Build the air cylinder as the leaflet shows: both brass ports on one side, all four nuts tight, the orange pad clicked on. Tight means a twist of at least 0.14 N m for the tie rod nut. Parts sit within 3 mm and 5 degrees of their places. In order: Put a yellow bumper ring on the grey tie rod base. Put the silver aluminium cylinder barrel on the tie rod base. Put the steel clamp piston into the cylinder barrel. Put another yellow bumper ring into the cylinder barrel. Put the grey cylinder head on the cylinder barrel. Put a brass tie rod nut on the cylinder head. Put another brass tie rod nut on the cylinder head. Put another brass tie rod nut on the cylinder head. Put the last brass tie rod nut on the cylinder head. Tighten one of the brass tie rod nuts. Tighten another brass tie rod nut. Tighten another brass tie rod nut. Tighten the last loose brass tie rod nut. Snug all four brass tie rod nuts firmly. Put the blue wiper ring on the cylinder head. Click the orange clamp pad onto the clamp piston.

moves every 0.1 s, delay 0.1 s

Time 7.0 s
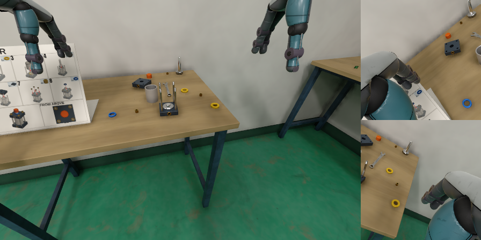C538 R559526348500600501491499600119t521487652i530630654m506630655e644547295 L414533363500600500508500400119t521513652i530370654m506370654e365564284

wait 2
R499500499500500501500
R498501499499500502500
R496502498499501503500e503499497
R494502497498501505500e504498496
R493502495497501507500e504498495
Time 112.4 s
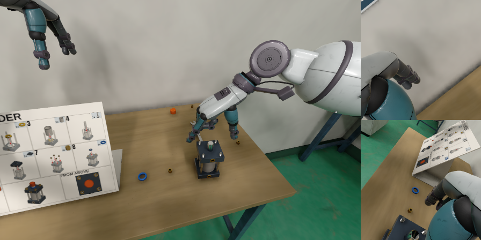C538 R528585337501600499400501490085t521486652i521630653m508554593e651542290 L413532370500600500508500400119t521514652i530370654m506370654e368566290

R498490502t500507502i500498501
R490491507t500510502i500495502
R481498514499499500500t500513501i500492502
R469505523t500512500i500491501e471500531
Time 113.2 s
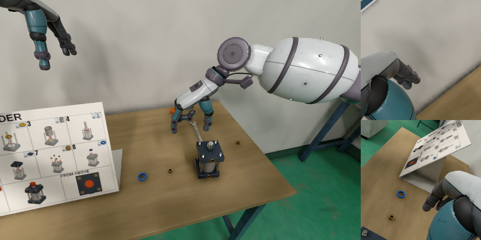C538 R510586351502600495401501488056t521507653i522613655m508554593e636543306 L413533370500600500508500400119t521514652i530370654m506370654e368566290

R454512533499499500500t502511487i500490493e453506532
R455511534499499500500t502509484i501490488e452505529
R455512533499499500500t501506488i502491484e450506527
R454513533499499500500t501506491i503491487e448506525
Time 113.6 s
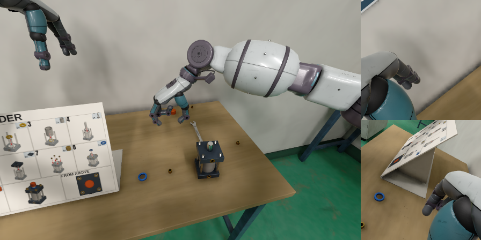C538 R491591365502600492401501487035t524521639i522598645m508554593e616545320 L413533371500600500508500400119t521514652i530370654m506370654e368566290

R454512533499499500500t500508496i502491493e445506523
R453512532499499500500t500510498i501490498e442506521
R452512529499499500500t500508499i501490499e442507517
R449513522499499500500i501495500e441506514
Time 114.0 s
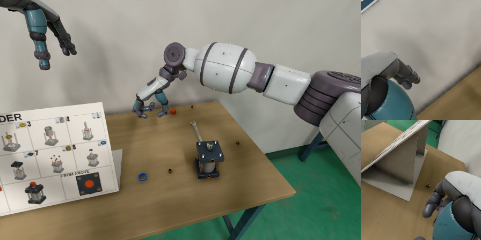C538 R472595378503599488401501485019t524530634i525585636m508554593e593547330 L413533370500600500508500400119t521514652i530370654m506370654e368566290

R447513515499499500500t500501500i500496500e441505511
R445513505499499500500i500498500e443506508
R445513497499499500500t500501500e447505505
R445512489499499500500t500504500
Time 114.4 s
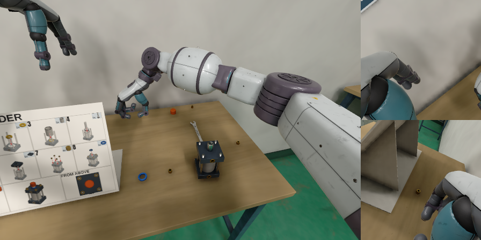C538 R451601383503599485402501483014t524533634i526580635m508554593e569550335 L413533370500600500508500400119t521514652i530370654m506370654e368566290

R446512484499499500500t500501499i500497499
R447512482499499500500i500499500e456507497
R448511481499499500500t500500499e455504496
R449511482498499500500t500503499i500498499m500500498e455504493
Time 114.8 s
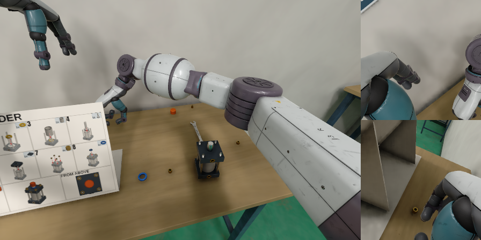C538 R429605377504598482402501481012t524535633i526579635m508554593e548553335 L413533370500600500508500400119t521514652i530370654m506370654e368566290

R452513482t500502500i500501500m501500500e455506493
R463517487499499501500t500501501m500500501e466509492
R476519491
R489518496
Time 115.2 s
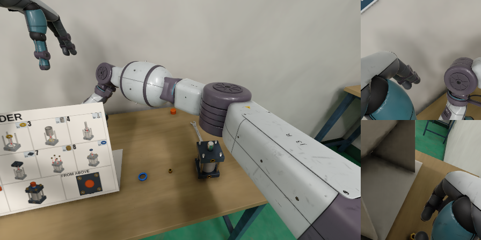C538 R412611370505598480402500479010t524537633i526580635m509554593e531555332 L413533370500600500508500400119t521514652i530370654m506370654e368566290

R496513498
R501507501500500500500
hold
hold
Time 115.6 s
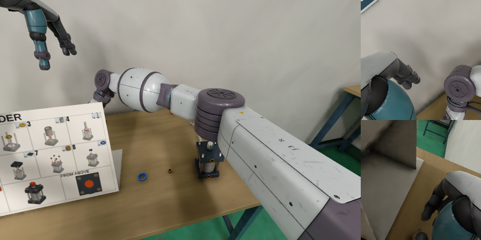C538 R410616369504598480402500479010t524537633i526580635m508554593e527559331 L413533370500600500508500400119t521514652i530370654m506370654e368566290

hold
R500501500500502500500
R501503499500503500500
R503508499500505500500
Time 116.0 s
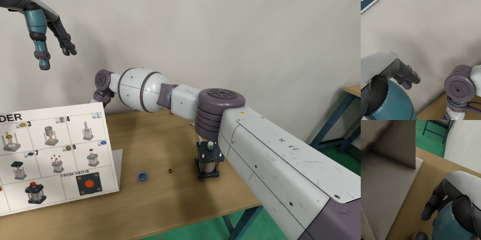C538 R410616370504598479402500481010t524537633i526580635m508554593e527559331 L413533370500600500508500400119t521514652i530370654m506370654e368566290

R503512500500505500500
R502517500500504500500
R500518500
R500516500
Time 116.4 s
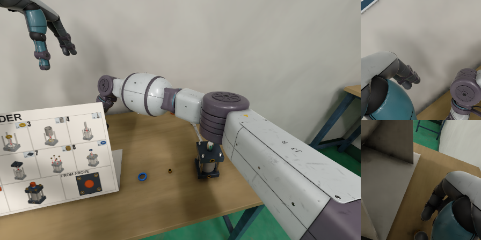C538 R410621369503598479401500487010t524537633i526580635m508554593e531561331 L413533370500600500508500400119t521514652i530370654m506370654e368566290

R500510500
R500504500
hold
hold
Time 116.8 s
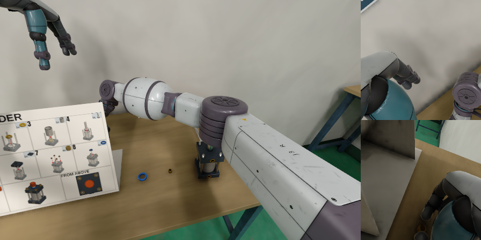C538 R410625369503598479401500487010t524537633i526580635m508554593e530564331 L413533370500600500508500400119t521514652i530370654m506370654e368566290

R498500500
R496501500t500501500i500499500
Rt500505500i500495500
hold
Ri501495500
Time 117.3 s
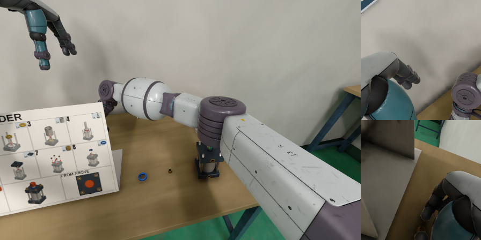C538 R410625369503598479401500487009t524537633i526579635m508554593e529564331 L413533370500600500508500400119t521514652i530370654m506370654e368566290

Rt500502500i501495500
Rt500502500i501495500
Rt500503500i500495500
Rt500504500i500495500
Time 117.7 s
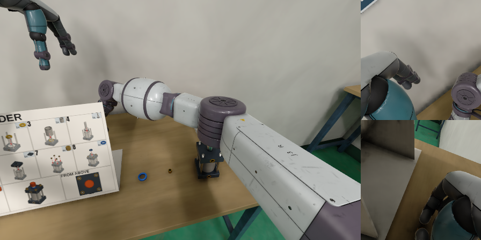C538 R410625369503598479401500487000t524542633i527572635m508554593e529564331 L413533370500600500508500400119t521514652i530370654m506370654e368566290

Rt500504500i500495500
Rt500504500
Rt500504500
Rt500505500e500496501
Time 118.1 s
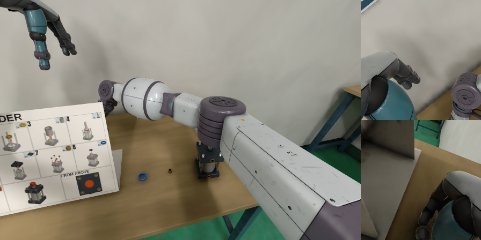C538 R410625369503598479401500487000t524547634i528566635m508554593e529564331 L413533370500600500508500400119t521514652i530370654m506370654e368566290

Rt500501499
R500499501t501503498i501496498m500500498
Ri501495498m500500496
Rt501504498i501495498
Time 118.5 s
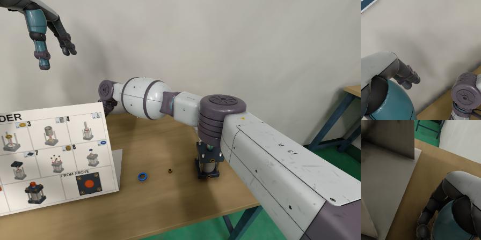C538 R410625369503598479401500487000t524549634i528566636m508554593e529563331 L413533370500600500508500400119t521514652i530370654m506370654e368566290

Ri501495498m500500496
Rt501505497i501495497m500500496
Rt501506497i501495497m500500496
R500498500i501494497m500500496
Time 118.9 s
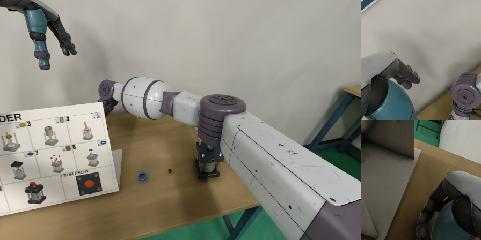C538 R410625370503598479401500487000t524549633i528564635m508554587e529563331 L413533370500600500508500400119t521514652i530370654m506370654e368566290

R500495500t501507497i501494497m500500496
R500491500i501493496m500500496
R500488500t501508496m500500497
R500483500m500501497
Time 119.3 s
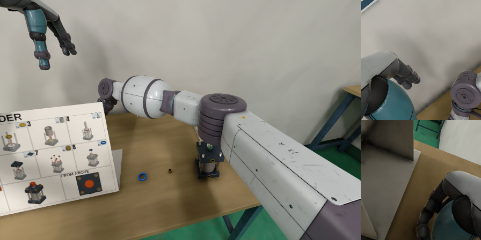C538 R410623370503598480401500487000t524549633i528564635m508554582e530562331 L413533370500600500508500400119t521514652i530370654m506370654e368566290

R500481500
R500484500
R500490500
R500495500m500500499
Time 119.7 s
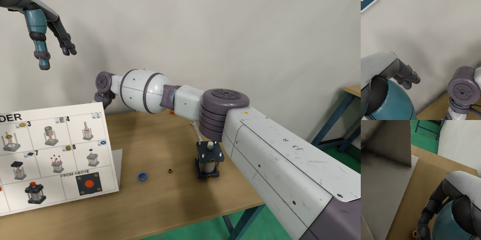C538 R410616370503598480401500487000t524549633i528564635m508555579e530559332 L413533370500600500508500400119t521514652i530370654m506370654e368566290

hold
hold
R499502500500498500500
R499503500500496500500t501503498i501499498m500500502
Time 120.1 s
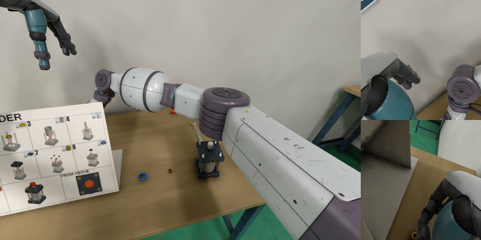C538 R410615370503598480401500487000t524549633i528564635m508555579e530558332 L413533370500600500508500400119t521514652i530370654m506370654e368566290

R499503500500495500500t500494501i499508500m500499509
R499502500500496500500t500488500i498514500
Rt500488501i498513501m500498510
R500500500500499500500m500500503
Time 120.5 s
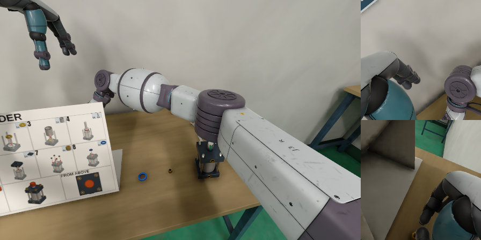C538 R409616369504598480402500481002t524542633i527574635m508554587e527559331 L413533370500600500508500400119t521514652i530370654m506370654e368566290

Rt500497500m500501505
Rm500501503
hold
R499502500500502500500
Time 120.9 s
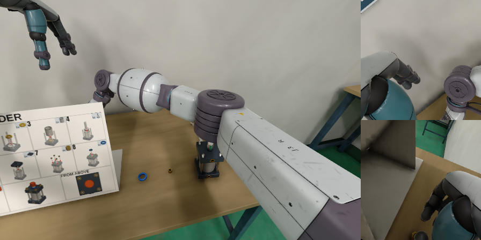C538 R409616370504598480402500480010t524537633i526579635m508554592e527559331 L413533370500600500508500400119t521514652i530370654m506370654e368566290

R499504500500505500500e506498502
R498508499500508500500
R497510499500509500500
R498518499500507500500
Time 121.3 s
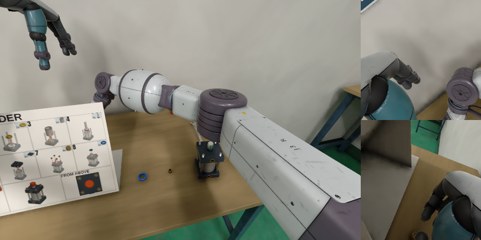C538 R408618369503598479401500488010t524537633i526579635m508554593e529559331 L413533370500600500508500400119t521514652i530370654m506370654e368566290

R499521500
R500520500
R499513500
R500506500
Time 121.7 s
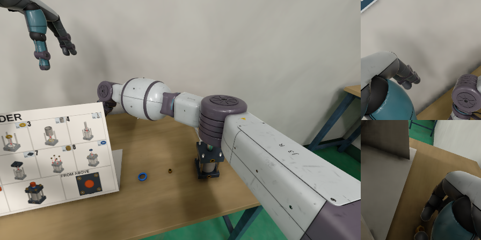C538 R408625369502598479400500492010t524537633i526579635m508554593e530563331 L413533370500600500508500400119t521514652i530370654m506370654e368566290

hold
R500500500500501500500
hold
hold
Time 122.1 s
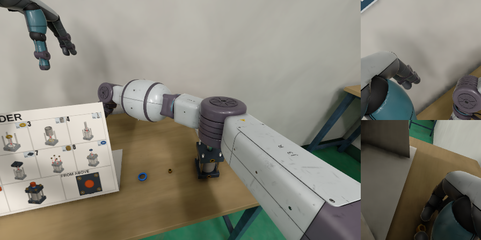C538 R408627369502598479400500493010t524537633i526579635m508554593e530564331 L413533370500600500508500400119t521514652i530370654m506370654e368566290

Rt500502500i500498500
Rt500505500i500495500
Rt500505500
Ri501495500
Rt500502500i501495500
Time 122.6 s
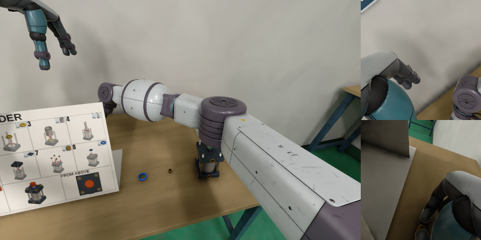C538 R408627369502598479400500493003t524541633i527575635m508554593e530564331 L413533370500600500508500400119t521514652i530370654m506370654e368566290

Rt500502500i501495500
Rt500503500i500495500
Rt500500499i500499499
Rt500502499i500497498m500500498
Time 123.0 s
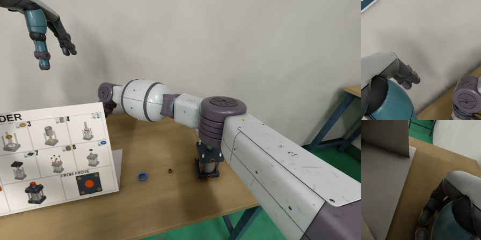C538 R408627369501598479400500493000t524542634i527571636m508554593e530564331 L413533370500600500508500400119t521514652i530370654m506370654e368566290

Rm500500496
Rt501504499i501496499
Ri501495498m500500496
Rt501505498m500500496
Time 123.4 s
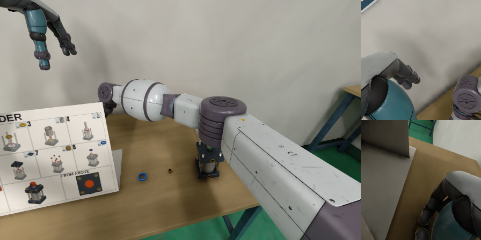C538 R408627369502598479400500493000t524542633i527570636m509554589e530564331 L413533370500600500508500400119t521514652i530370654m506370654e368566290

Rt501506497i501494497m500500496
hold
Rt500507497i501493497m500500497
hold
Rt501508497i502492496m500501497
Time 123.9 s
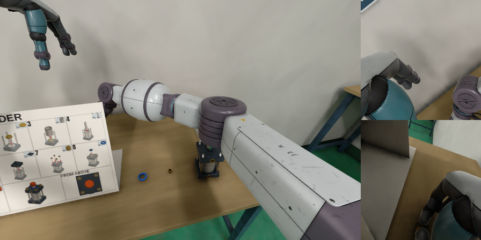C538 R408627369502598479400500493000t524542633i527570636m509554584e530564331 L413533370500600500508500400119t521514652i530370654m506370654e368566290

hold
R500499500t501509496i501491495m500501497
R500496500
R500491500e502492502
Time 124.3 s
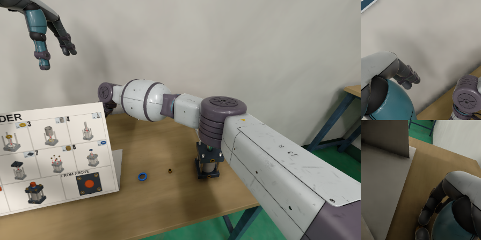C538 R408627369501598479400500493000t524543633i528570636m509555581e530564331 L413533370500600500508500400119t521514652i530370654m506370654e368566290

R500487500
R500483500
R500481500
R500484500
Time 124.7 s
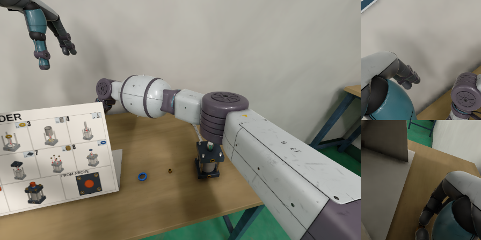C538 R408622369502598479400500493000t524543633i527570636m509556580e531561331 L413533370500600500508500400119t521514652i530370654m506370654e368566290

R500489500
R500495500
hold
hold
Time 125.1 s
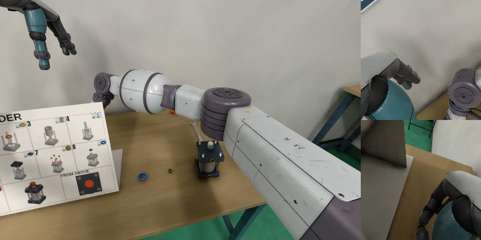C538 R408617369502598479400500493000t524543633i527570636m509556580e531558332 L413533370500600500508500400119t521514652i530370654m506370654e368566290

R501495500
R504490501500499500500
R514488505e511491504
R526491510500498500500e520494505
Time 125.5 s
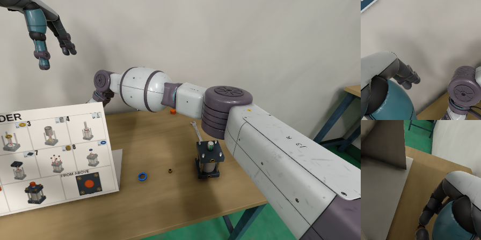C538 R409614369502598479400500492000t524543633i527570636m509556580e532558332 L413533370500600500508500400119t521514652i530370654m506370654e368566290

R540491515500497500500e530496506
R548490518500495500500e534498505
R553489520500495500500e537497504
R553489519499495500500e535497503
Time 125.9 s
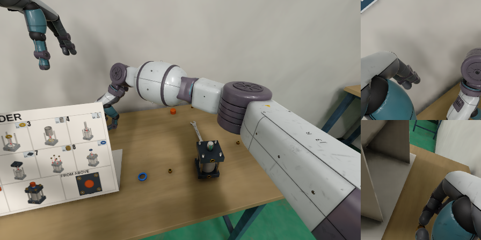C538 R425610376502598481401500487000t524543633i527570636m509556580e543555334 L413533370500600500508500400119t521514652i530370654m506370654e368566290

R553489518499495500500e534496502
R553489517499495500500e533495501
R554489512500495499500e536495500
R555489505500495499500e540496499
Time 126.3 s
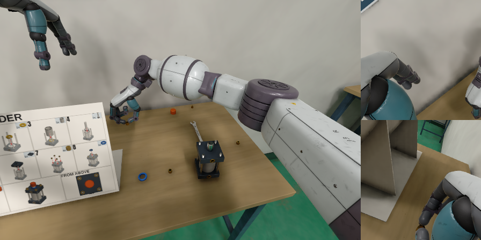C538 R447606383503598480402499481000t524543633i527570636m509556580e558554335 L413533371500600500508500400119t521514652i530370654m506370654e368566290

R555488495499495499500e545496497
R554487487499495499500e547496495
R551488479499495500500e550496492
R548488473499495500500
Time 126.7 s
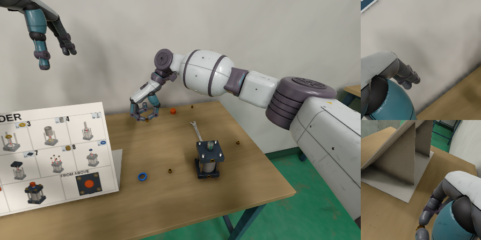C538 R469601380505598481403500474000t524543633i527570636m509556580e577553333 L413533370500600500508500400119t521514652i530370654m506370654e368566290

R547489468499495499500
R545488467499495499500e549497484
R545489467498495500500e548496482
R545488467498495500500e544495482
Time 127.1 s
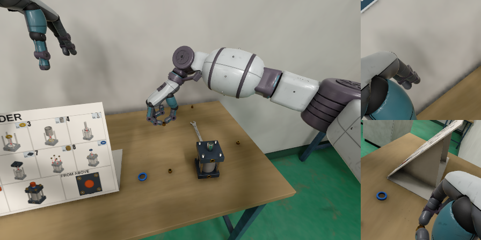C538 R488596367506598482405500468000t524543633i527570636m509556580e598551328 L413533370500600500508500400119t521514652i530370654m506370654e368566290

R546489467498495499500e544496479
R545488467499495499500e542496478
R542489468499495500500e538498478
R538491471498496500500e534497479
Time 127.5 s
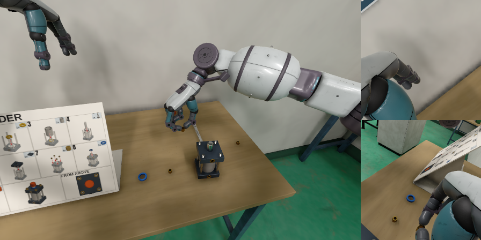C538 R507592353508598482408500462000t524543633i527570636m509556580e617550319 L413533370500600500508500400119t521514652i530370654m506370654e368566290

R531494477498496499500
R523498483
R513503490
R506507496499499500500
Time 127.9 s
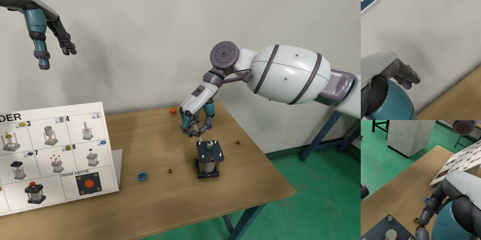C538 R519589345509598482409500458000t524543633i527570636m509556580e629548311 L413533370500600500508500400119t521514652i530370654m506370654e368566290

R501506499
hold
hold
hold
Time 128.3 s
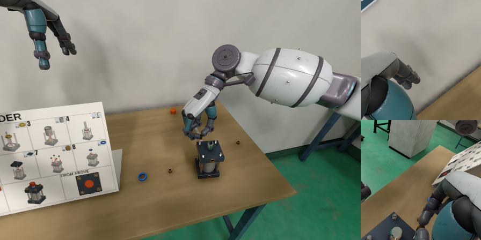C538 R519591344509598481410500457000t524543633i527570636m509556580e630550310 L413533370500600500508500400119t521514652i530370654m506370654e368566290

R501504500
R502508501
R502509501
R501507501
R499505500
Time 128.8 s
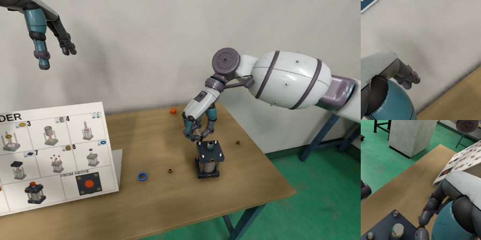C538 R520593344509598481410500457000t524543633i527570636m509556580e631551310 L413533370500600500508500400119t521514652i530370654m506370654e368566290

R498504500
R498504500
R498504500
R499503500
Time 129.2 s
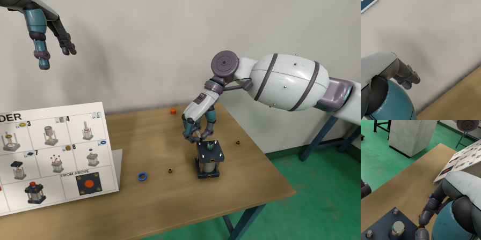C538 R519596344509598481410500457000t524543633i527570636m509556580e630552310 L413533370500600500508500400119t521514652i530370654m506370654e368566290

R500502500
R501502500
R501502500
Rt501506497i502494496m500500499
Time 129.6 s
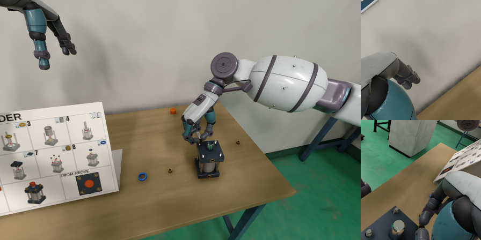C538 R519597344509598481410500457000t524543633i527570636m509556580e630552310 L413533370500600500508500400119t521514652i530370654m506370654e368566290

R500502500t501507497i502493496
Rt501508497i502492496
Rt501509496i501491495
hold
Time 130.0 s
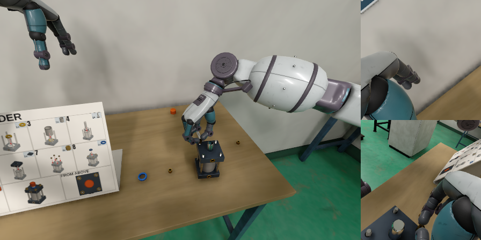C538 R519597344509598481410500457000t524543633i528570636m509556579e630552310 L413533370500600500508500400119t521514652i530370654m506370654e368566290

hold
Rt501504498i501495498
R501501500t501500500i501500500
Rt500499500
Ri500501500
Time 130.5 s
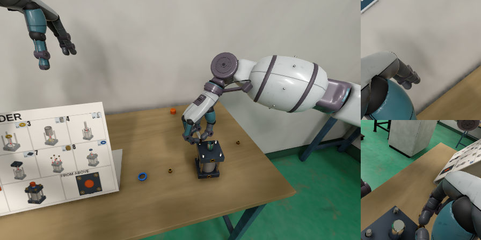C538 R519597344509598481410500457000t524543633i528570636m509556579e630552310 L413533370500600500508500400119t521514652i530370654m506370654e368566290

R500500500t500498500i500502500
Rt500498500
Rt500495500i499506500m500500501
Rt500497500i499506500m500499506
Rt500499500m500498509
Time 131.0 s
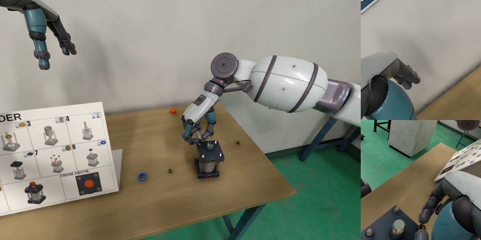C538 R519597344509598481410500457006t524539633i527575636m509556579e630552310 L413533370500600500508500400119t521514652i530370654m506370654e368566290

R500499500m500498509
R500494500m500500507e501492500
R500487500m500501505e500490501
R498478499i499500499
